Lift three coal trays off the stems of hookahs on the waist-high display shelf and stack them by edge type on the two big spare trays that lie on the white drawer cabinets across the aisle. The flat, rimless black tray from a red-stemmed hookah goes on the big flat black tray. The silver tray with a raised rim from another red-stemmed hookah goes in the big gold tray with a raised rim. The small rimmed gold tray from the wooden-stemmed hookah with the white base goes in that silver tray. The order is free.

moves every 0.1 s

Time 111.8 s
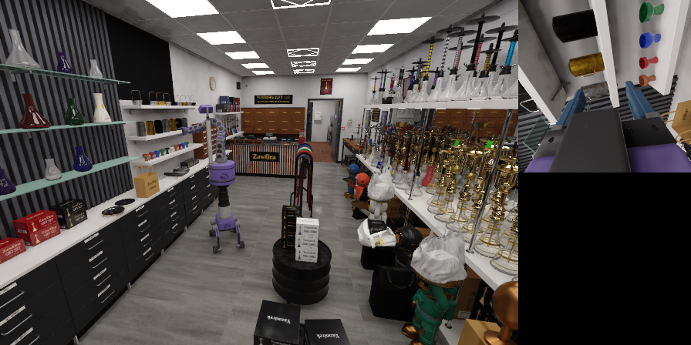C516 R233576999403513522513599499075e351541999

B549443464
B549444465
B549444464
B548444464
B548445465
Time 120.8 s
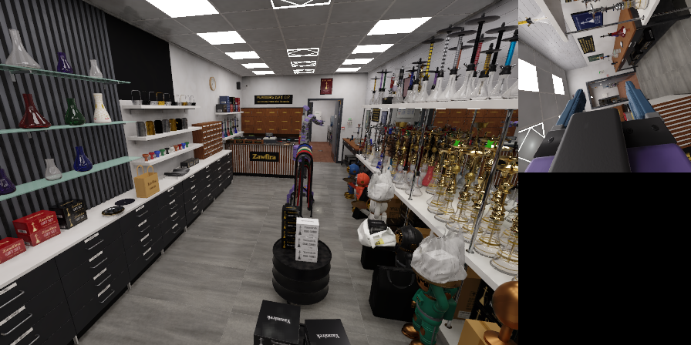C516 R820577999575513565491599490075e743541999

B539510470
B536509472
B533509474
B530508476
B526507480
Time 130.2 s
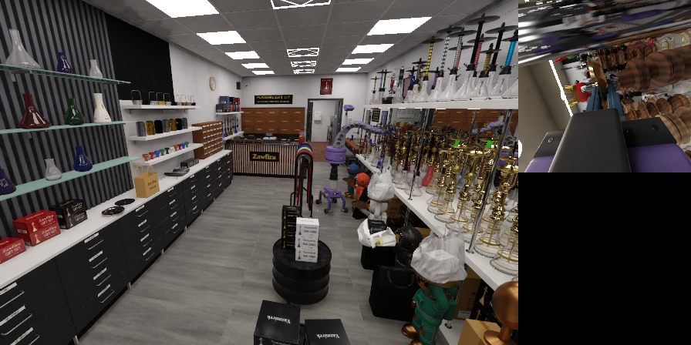C516 R999604999589517458484599506015e919568999

R498474501
R498471502
R498469503
R498469502
R498472502
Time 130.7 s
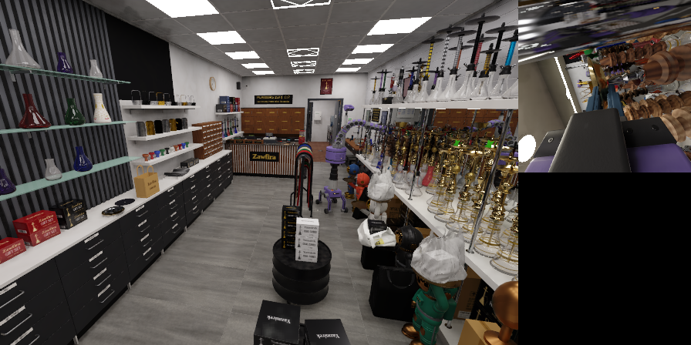C516 R999590999589517458484599506015e918559999

R498482502
hold
hold
hold
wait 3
R497498501
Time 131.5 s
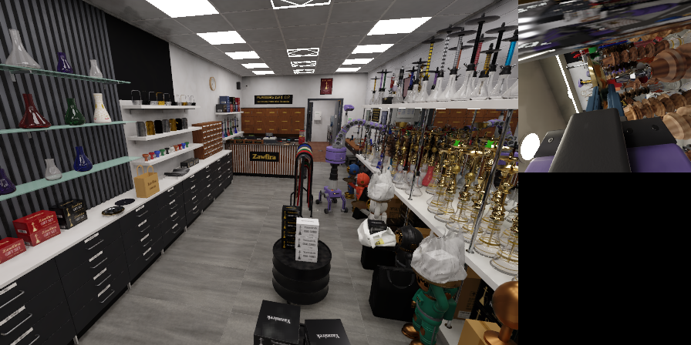C516 R999587999589517458484599506015e918557999

hold
hold
hold
R488496504
R476495509
R464493516
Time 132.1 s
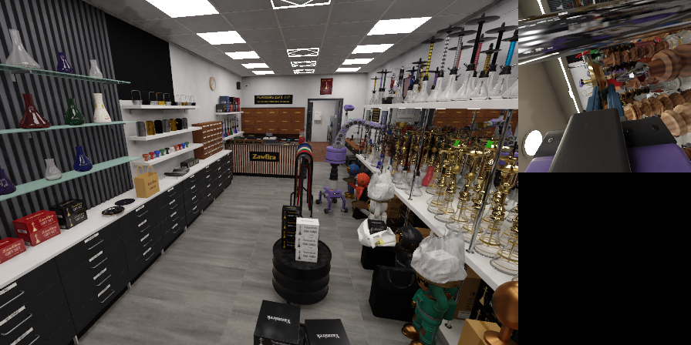C516 R999586999589516458485599505015e913555999

R457494521
R454492521
R455492521
R456493521500500500500
R457492521
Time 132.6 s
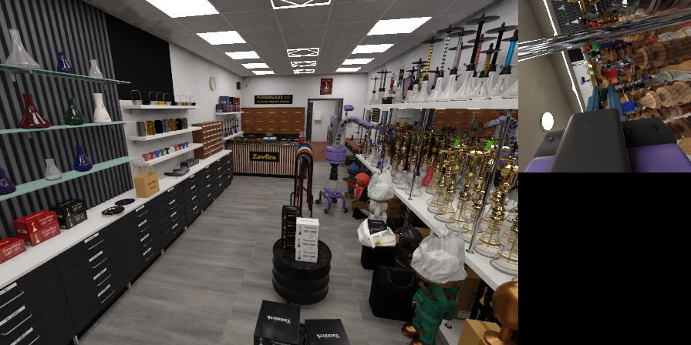C516 R999583999589516458485599505015e889547999

R456489521499500500500
R457488520499500499500
R464489518499500499500
R473490514499500499500e478493515
R486496509
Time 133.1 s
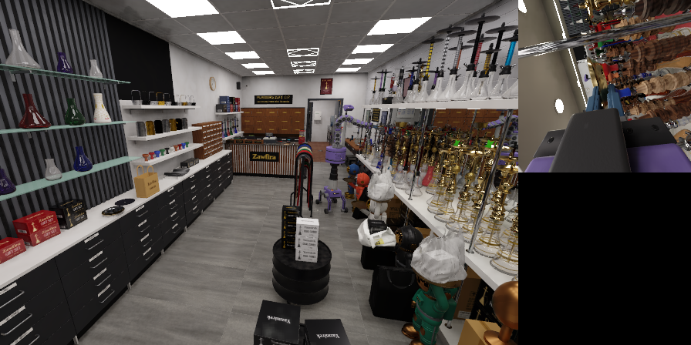C516 R982577999590512458488599504015e870542999

R495498504
hold
hold
hold
B498499503
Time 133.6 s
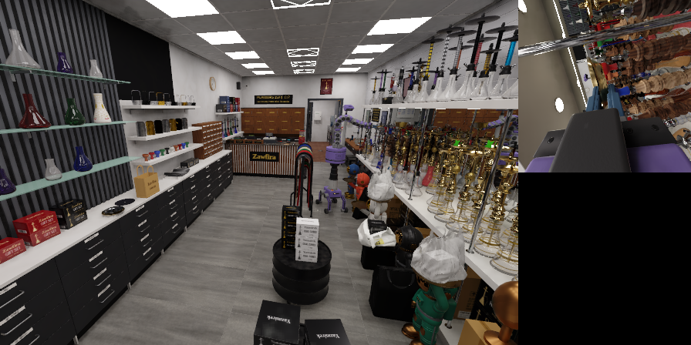C516 R980577999590513458488599504015e869541999

B494496507
B489492512
B485489518
B481486524
B477483529
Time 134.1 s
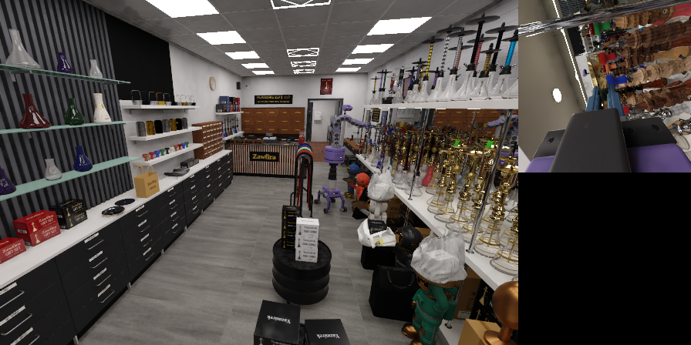C516 R979577999592513462487599503015e864541999

B473481533
B469478537
B466475542
B463472547
B459470550
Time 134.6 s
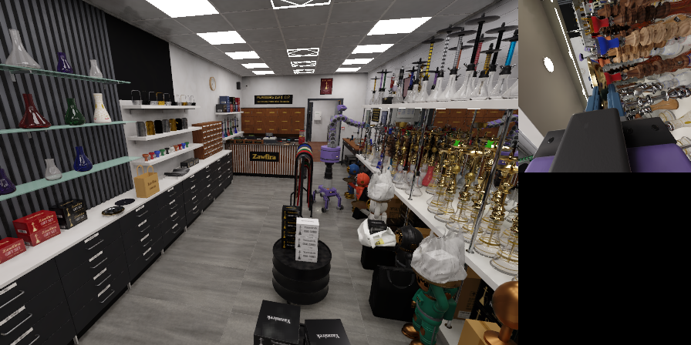C516 R970577999596513477487599501015e852541999

B456467555
B454465558
B452463560
B448461564
B447460566
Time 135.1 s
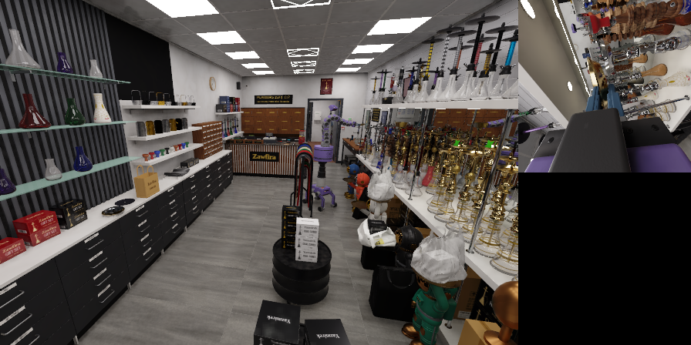C516 R946577999599513499487599498015e829541999

B445458569
B445457570
B443455572
B443455572
B443455572
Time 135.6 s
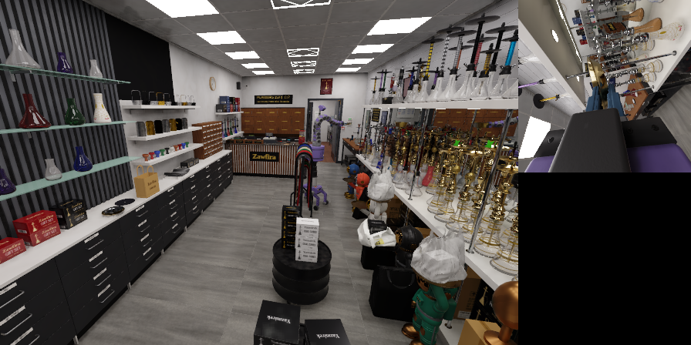C516 R904577999596513526488599495015e795541999

B442454574
B442455574
B442455573
B443456571
B444456570
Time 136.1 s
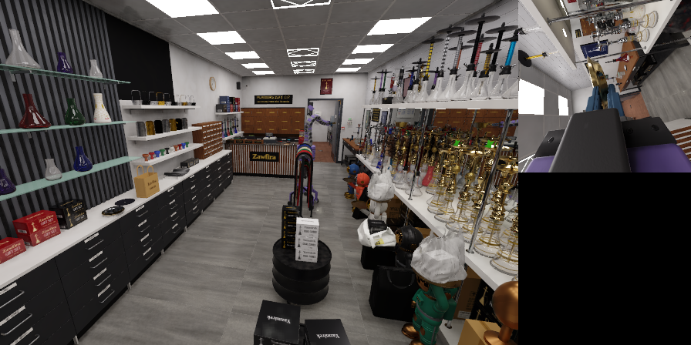C516 R848577999585513551490599491015e756541999

B447458568
B447459567
R499498499 B449461564
B451463561
B454465558
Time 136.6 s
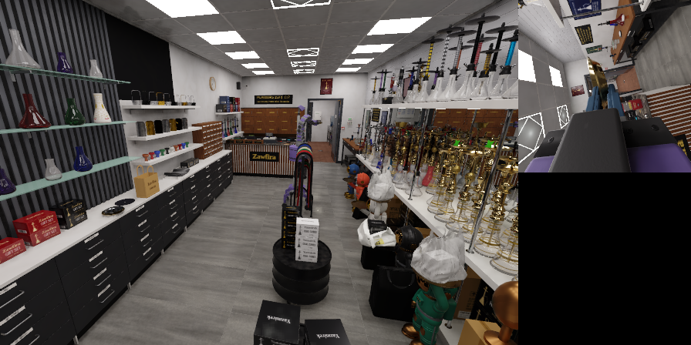C516 R795577999571513569492599490015e719541999

B456467555
B459469551
B463472546
B465474543
B468477539
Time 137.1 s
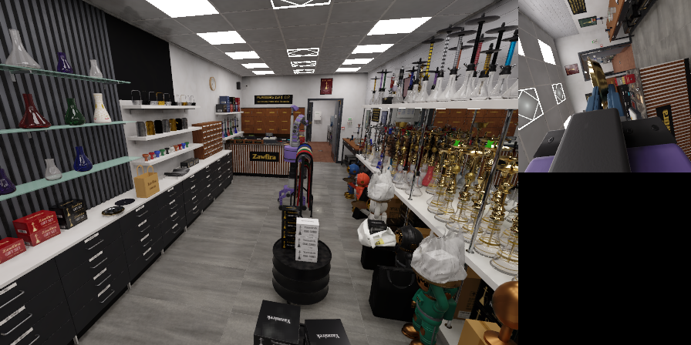C516 R744577999554513583495599488015e692541999

B473480534
B476483529
B481486524
B484489519
B489492514
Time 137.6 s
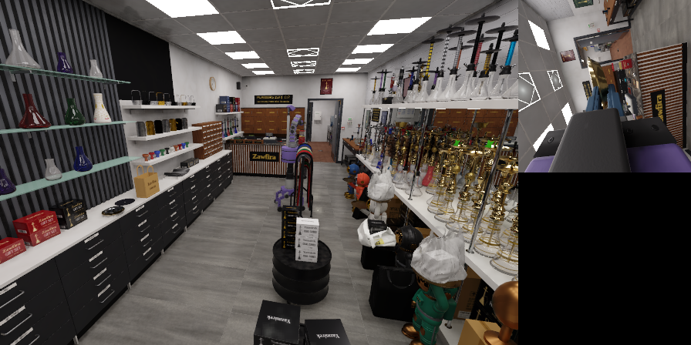C516 R718577999545513588496599488015e677541999

B493495508
B497498504
hold
hold
hold
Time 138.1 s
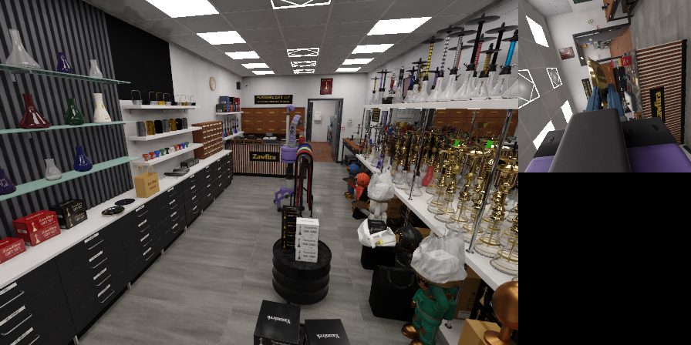C516 R714577999544513589496599488015e675541999

hold
hold
hold
B499500501
B496500503
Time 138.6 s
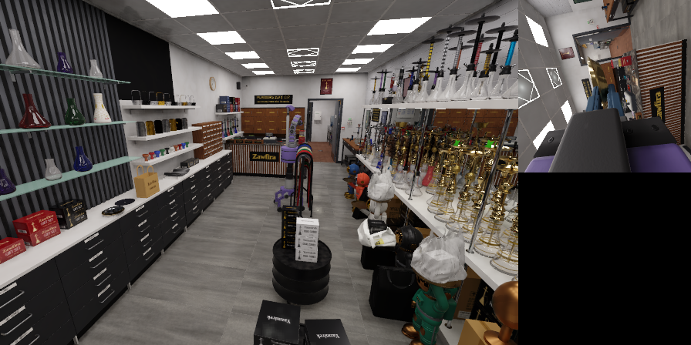C516 R714577999544513589496599488015e675541999

B492499505
B487499508
B483498512
B479497515
B474497518
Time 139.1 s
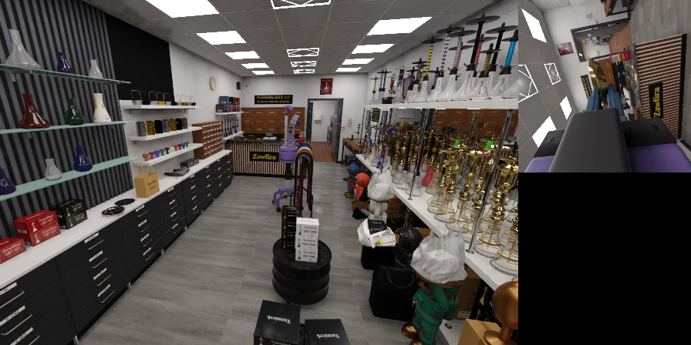C516 R703577999541513590497599487015e667541999

B470497520
B466496523
B463495525
B458495528
B455494531
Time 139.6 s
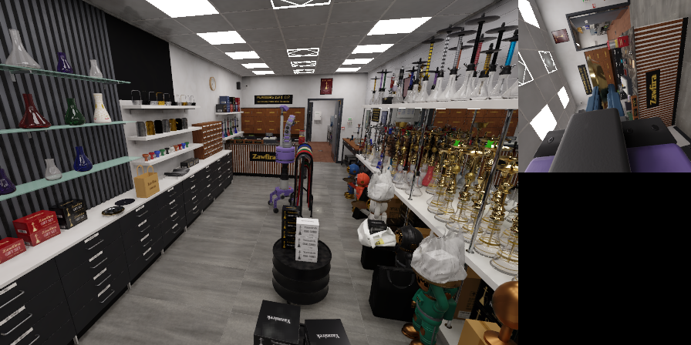C516 R674577999533513593498599487015e645541999

B452493533
B448493535
B445493538
B443492539
B440491541
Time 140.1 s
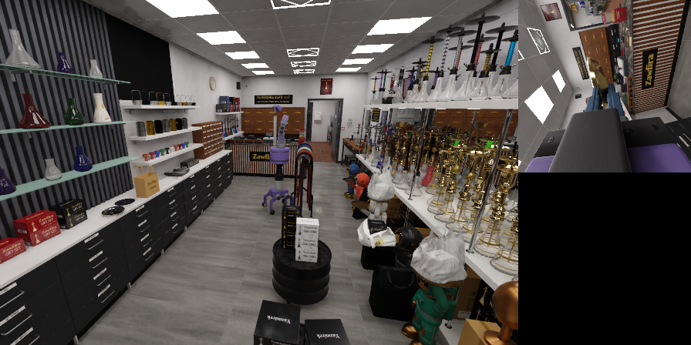C516 R622577999519513597500599487015e614541999

B438491542
B435491544
B433490546
B431490547
B430490548
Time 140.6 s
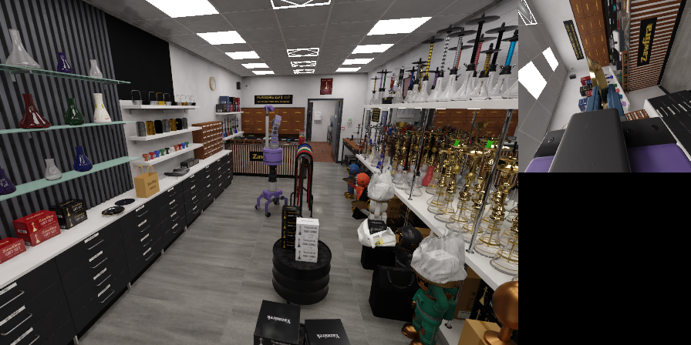C516 R571577999504513599502599487015e578541999

B429490548
B428489549
B427489550
B426489551
B426489551
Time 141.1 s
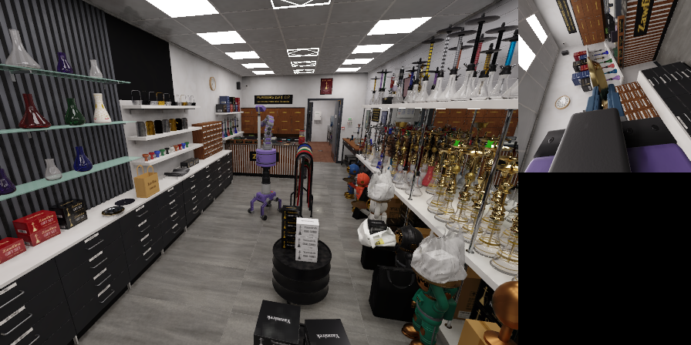C516 R506577999483513598504599488015e541541999

B427489550
B426489550
B428489550
B428489550
B429489548
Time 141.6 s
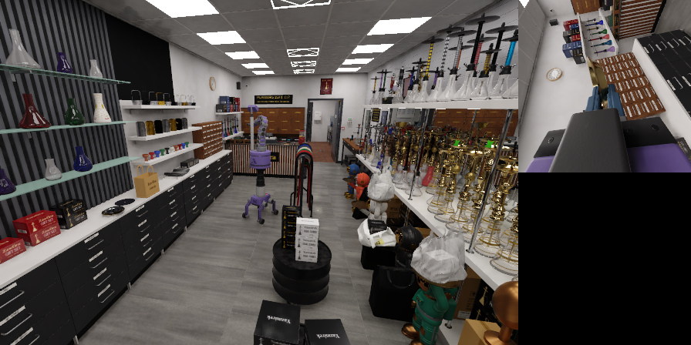C516 R454577999465513593507599489015e509541999

B429490547
B432490546
B434490545
B437491544
B438491543
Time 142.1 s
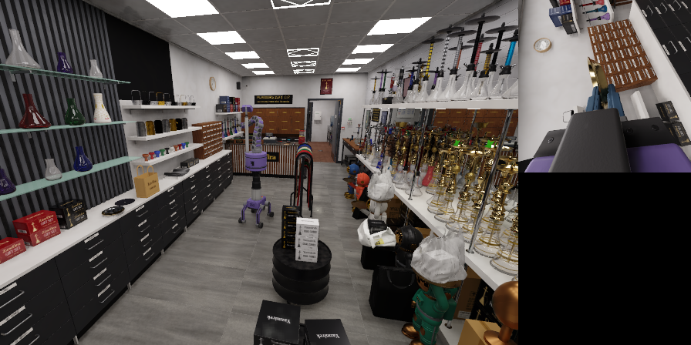C516 R413577999449513585508599490015e486541999

B441492540
B442492539
B446493537
B450493535
B453493533
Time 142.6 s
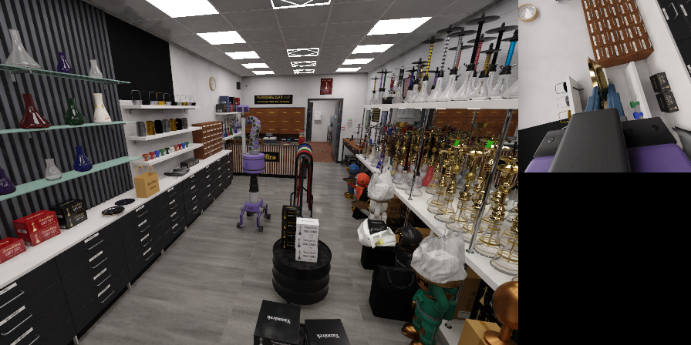C516 R385577999437513576510599491015e471541999

B457494529
B459495527
B464496525
B466496523
B471496520
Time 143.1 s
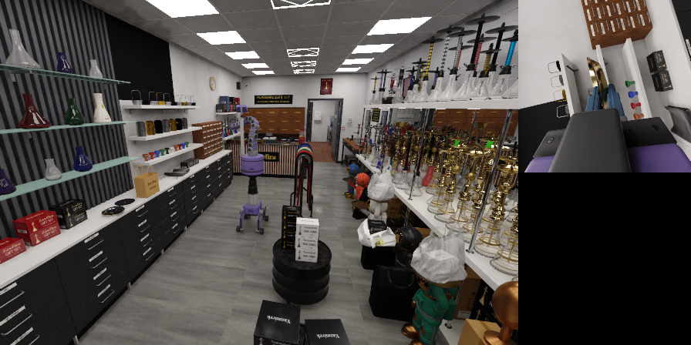C516 R370577999429513570511599493015e463541999

B476497517
B480498514
B484498511
B488499507
B492499505
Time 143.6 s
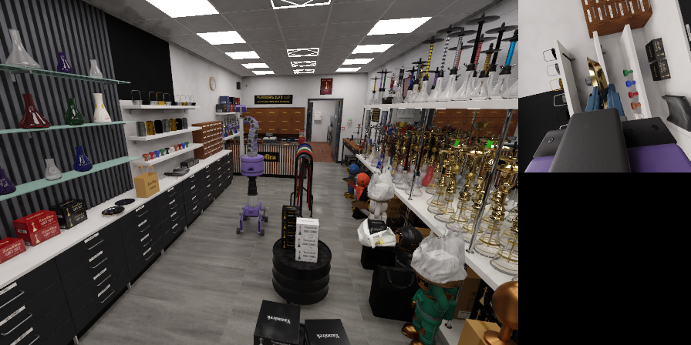C516 R364577999426513566511599493015e460541999

hold
hold
hold
hold
hold
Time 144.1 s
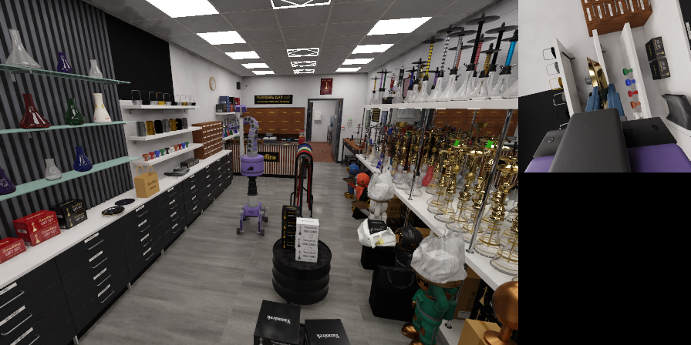C516 R363577999426513565511599493015e460541999

B499501500
B498502502
B495505504
B492509506
B489513508
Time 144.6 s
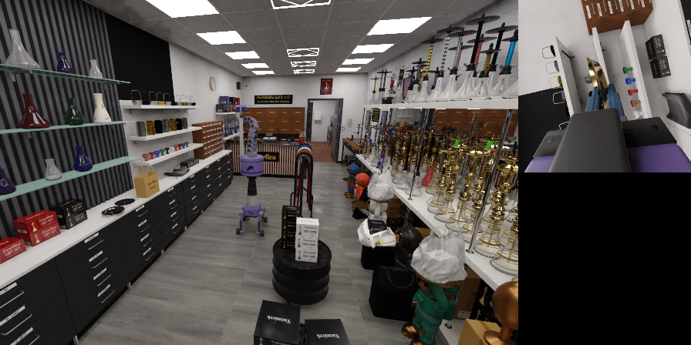C516 R361577999425513565511599493015e457541999

B486515510
B484518512
B481520514
B478523515
B476526517
